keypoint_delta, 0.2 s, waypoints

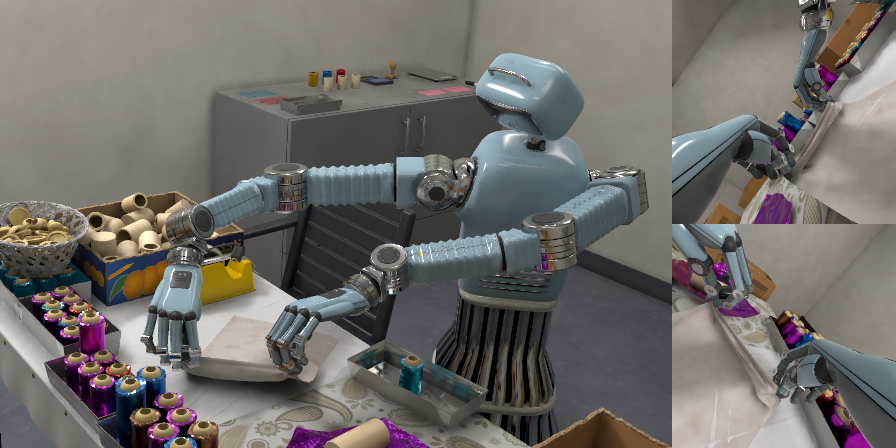R -215 757 1262, 0 100 -2, 0 -2 -100, 0, tips 16 87 122, 28 91 128, 7 94 129, -11 91 123, -28 93 106. L -30 727 1214, -13 92 -37, 82 31 48, 0, tips 15 -81 123, 25 -90 128, 6 -92 128, -11 -91 123, -28 -93 106. Camera 807, 2 36 93, 100 -6 0

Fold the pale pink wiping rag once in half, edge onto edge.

R510480531500500501500500501t503518492i493486493m499488495r500500500l500501500 L508483523504506516504507514t502484494i495514495m500509496r500500500l500499500
